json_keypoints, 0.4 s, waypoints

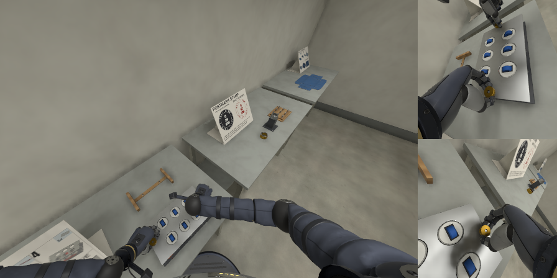R 422 29 64, 0 1 -100, 96 -30 -1, 21, tips 15 29 124, 24 65 125, 5 64 124, -10 40 60, -21 40 55. L 241 235 63, 0 1 -100, -95 30 0, 21, tips 15 -28 124, 24 -65 125, 6 -64 124, -10 -40 60, -21 -40 54. Base. Camera 129 -2 800, 70 -3 -71, -4 -100 0
{"right": {"points": [422.8, 27.8, 183.8, 402.8, 34.8, 64.0, 441.6, 22.7, 63.7], "thumb": [14.8, 28.8, 123.5], "index": [24.3, 64.8, 124.6], "middle": [5.3, 64.1, 124.2], "ring": [-9.6, 40.4, 60.1], "little": [-21.1, 40.2, 54.5]}, "left": {"points": [241.3, 233.6, 183.5, 221.4, 240.9, 63.6, 260.7, 228.5, 63.4], "thumb": [14.6, -28.4, 123.9], "index": [23.8, -64.7, 124.6], "middle": [5.7, -64.4, 124.0], "ring": [-9.9, -39.7, 59.8], "little": [-21.3, -39.6, 54.0]}, "base": [0.0, 0.0, 0.000]}

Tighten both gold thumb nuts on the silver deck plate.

{"right": {"points": [422.1, 29.5, 183.9, 407.1, 45.3, 63.8, 437.4, 12.7, 64.0], "thumb": [14.7, 26.3, 123.8], "index": [24.3, 67.6, 124.8], "middle": [6.5, 66.9, 124.5], "ring": [-9.6, 40.4, 60.6], "little": [-21.2, 40.2, 55.1]}, "left": {"points": [242.1, 234.4, 184.3, 227.1, 251.1, 64.3, 257.3, 217.9, 64.3], "thumb": [14.7, -25.8, 124.0], "index": [23.6, -67.0, 124.8], "middle": [6.2, -66.7, 124.2], "ring": [-9.9, -39.6, 61.3], "little": [-20.9, -39.6, 53.9]}}
